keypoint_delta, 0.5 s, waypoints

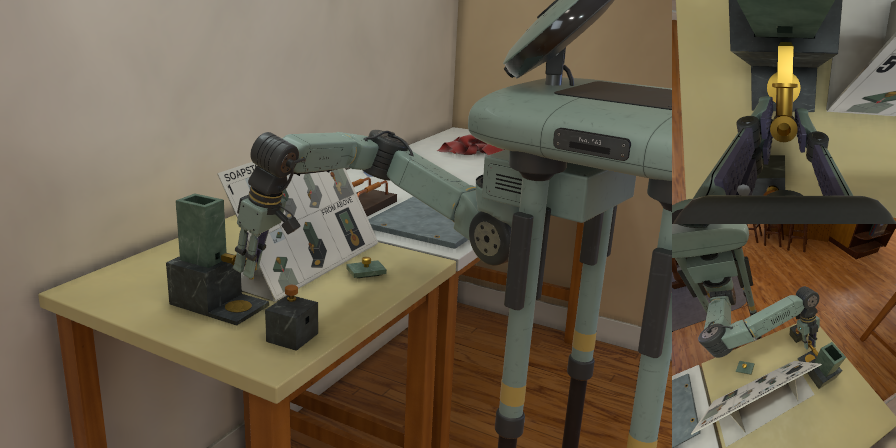R -175 600 1430, -24 96 14, 52 0 86, 23. Base. Camera 718, 0 34 94, 100 0 0

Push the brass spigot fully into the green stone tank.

R484502508505500508495500492 B500500500
